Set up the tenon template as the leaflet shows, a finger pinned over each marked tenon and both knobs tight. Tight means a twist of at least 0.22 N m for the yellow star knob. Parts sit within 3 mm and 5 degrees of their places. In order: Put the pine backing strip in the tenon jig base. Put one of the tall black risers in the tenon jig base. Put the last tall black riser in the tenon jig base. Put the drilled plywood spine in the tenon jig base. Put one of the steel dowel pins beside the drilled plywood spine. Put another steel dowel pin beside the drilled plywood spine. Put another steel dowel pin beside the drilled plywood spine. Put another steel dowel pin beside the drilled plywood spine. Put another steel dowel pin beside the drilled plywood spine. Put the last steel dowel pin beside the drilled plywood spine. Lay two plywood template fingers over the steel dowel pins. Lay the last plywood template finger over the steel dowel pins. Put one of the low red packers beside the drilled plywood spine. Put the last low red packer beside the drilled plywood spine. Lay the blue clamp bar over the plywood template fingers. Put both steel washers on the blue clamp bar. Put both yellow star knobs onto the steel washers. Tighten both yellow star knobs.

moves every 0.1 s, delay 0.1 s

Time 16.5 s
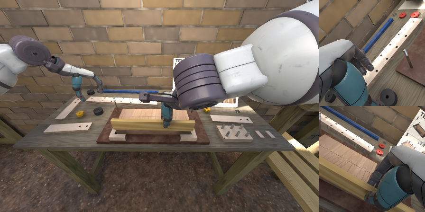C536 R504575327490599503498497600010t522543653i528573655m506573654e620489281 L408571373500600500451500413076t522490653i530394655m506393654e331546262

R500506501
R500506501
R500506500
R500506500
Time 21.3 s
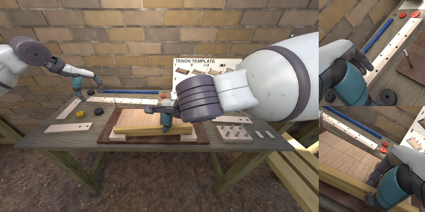C536 R504583327486599504497496600014t522540654i530574655m506573654e624501284 L408572373500600500451500413076t522490653i530394655m506393654e331546262

Rm500501500
Rt500500499i500502499m500503500
hold
hold
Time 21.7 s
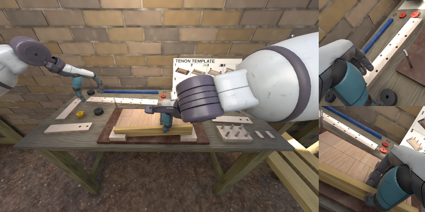C536 R504583327485599504497496600015t522540653i530575655m506575653e624501284 L408572373500600500451500413076t522490653i530394655m506393654e331546262

Ri500501500
Rt500498500i500502500m500501500
Rm500501501
Rt500497500i500503500m500503501
Rm500503501
R500500500t500497500i499503500m500505500
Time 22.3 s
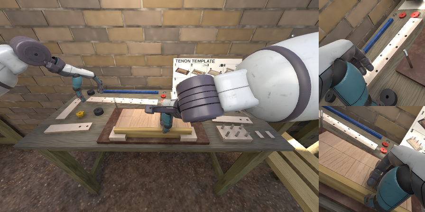C536 R504583327485599504497496600020t522537653i530579654m506577654e624501284 L408572373500600500451500413076t522490653i530394655m506393654e331546262

Rm500505500
Ri500501500
Rm500501500
hold
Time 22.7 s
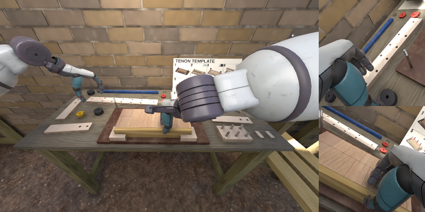C536 R504583327485599504497496600026t521535653i530581654m506582654e624501284 L408572373500600500451500413076t522490653i530394655m506393654e331546262

Rm500499500
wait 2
R500498500i500501500 L500501500
R501495500t500498500i500502500m500502500 L500503499
R501491500 L500506499i500501500m500501500
R502487499t500497500i500502500m500503500 L499509500t500499500
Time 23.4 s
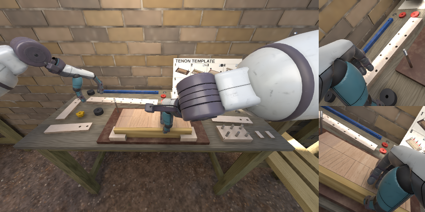C536 R504581327485599504497496600029t521534653i530583654m506583654e624500283 L408573373500600500451500413076t522490653i530394655m506393654e331546261

R503482499t500496500i500503500m500503500 L499513501t500497500i500502500
R505477498t500497500 L498516501t500499500m500501500
R508474498500500499500t500495500i500505500m500505500e508488485 L499518500t500498500i500502500
R512473498t500498500i500502500m500502500e510488482 L499519500t500495500i500504500m500503500
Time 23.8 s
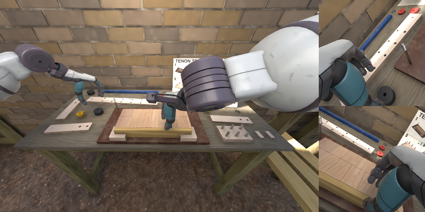C536 R506572326486599504497495600036t521530653i530586654m505586654e627494278 L408579373500600500451500413073t522488653i530396655m506394654e330546260

R515474498499501498500t500495500i500505500m500505500e511488482 L500520500t499500500i500501500m500500501
R516474498499501497500t500498500i500502500m500502500e509486481 L500520500t500497500i500503500m500502500
R518477497499501496500t500495500i500505500m500505500e509488482 L500522500500501500500t500501500i500499500
R519479498499501495500t500498500i500502500m500502500e508489482 L500522500i501500500
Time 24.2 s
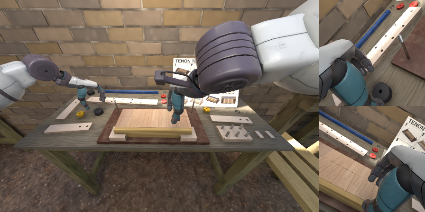C536 R513562325489599503498497600044t521526653i530590654m505591654e631490270 L408588373500600500450500413068t522486653i530398655m506396654e330547259

R520480498498502495500t500495500i500505500m500504500e507489483 L500519501i500499500m500501500
R520485497498502495500t500498500i500502500m500501500e507493485 L500519500t500500499i500501500m500501500
R518486498499501496500t500495500i500504500m500504500 L499515500t500497500i500502500
R515489499499501496500t501498500i500501500m500502500 L500514499t500499500i500501500m500501500
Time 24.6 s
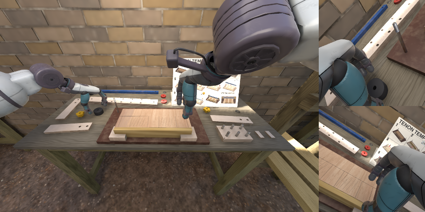C536 R521555324496600502500498600052t521522653i530594654m505594654e635487263 L408595374500600500450500413067t522486653i530398655m506397654e329548258

R512492499499501496500t501496500i500503500m500504500 L500511500
R510494499499501497500 L500509500
R507497500499501498500 L500507500
R504498500 L500504500
